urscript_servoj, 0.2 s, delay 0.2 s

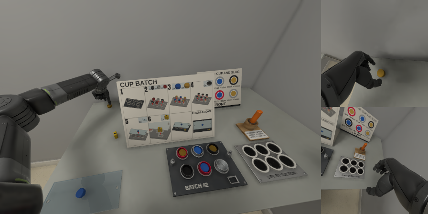R joints 130 91 -82 126 -89 92 -146, 371 -381 222, 0 0 -100, 100 0 0, 60, tips 15 9 124, 21 85 126, 4 85 125, -12 85 122, -27 83 111. L joints 110 61 -107 73 61 -77 81, 586 548 50, 0 0 -100, -44 -90 0, 33, tips 15 -13 125, 15 -80 126, 7 -44 74, -10 -40 66, -21 -39 59. Torso joints 191. Base. Camera 154 27 463, 72 25 -65, 29 -96 -4
servoj([2.2717, 1.5886, -1.4329, 2.1917, -1.5459, 1.6016, -2.5400]) # right
rq_move(95) # right
set_thumb([0.015, 0.009, 0.124]) # right
set_index([0.021, 0.085, 0.126]) # right
set_middle([0.004, 0.085, 0.125]) # right
set_ring([-0.012, 0.085, 0.122]) # right
set_little([-0.027, 0.083, 0.111]) # right
servoj([1.9192, 1.0641, -1.8706, 1.2810, 1.0615, -1.3406, 1.4185]) # left
rq_move(166) # left
set_thumb([0.015, -0.013, 0.125]) # left
set_index([0.015, -0.080, 0.126]) # left
set_middle([0.007, -0.044, 0.074]) # left
set_ring([-0.010, -0.040, 0.066]) # left
set_little([-0.021, -0.039, 0.059]) # left
set_torso([0.191])
set_base([0.000, 0.000, 0.0000])

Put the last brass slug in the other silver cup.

set_index([0.021, 0.084, 0.126]) # right
set_little([-0.028, 0.087, 0.109]) # right
servoj([1.8989, 1.0627, -1.8711, 1.2805, 1.0525, -1.3225, 1.4337]) # left
rq_move(179) # left
set_thumb([0.015, -0.017, 0.125]) # left
set_index([0.015, -0.076, 0.126]) # left
set_middle([0.007, -0.044, 0.073]) # left
set_ring([-0.010, -0.040, 0.067]) # left
set_base([0.000, 0.000, -0.0001])
